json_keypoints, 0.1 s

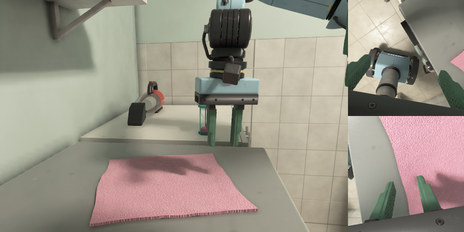R 403 -346 87, 3 -3 -100, 88 -48 4, 36. L 484 -43 224, 0 0 -100, 0 -100 0, 110. Camera 755 -10 238, -56 -80 -21, -82 58 -2
{"right": {"points": [399.2, -342.3, 207.3, 378.2, -332.3, 86.4, 427.1, -359.1, 88.5]}, "left": {"points": [484.5, -43.1, 344.3, 484.5, -108.1, 224.3, 484.5, 21.9, 224.3]}}

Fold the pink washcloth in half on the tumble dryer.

{"right": {"points": [398.2, -342.0, 183.3, 377.2, -332.0, 62.4, 426.1, -358.8, 64.5]}, "left": {"points": [484.7, -43.1, 344.2, 484.7, -108.1, 224.2, 484.6, 21.9, 224.2]}}
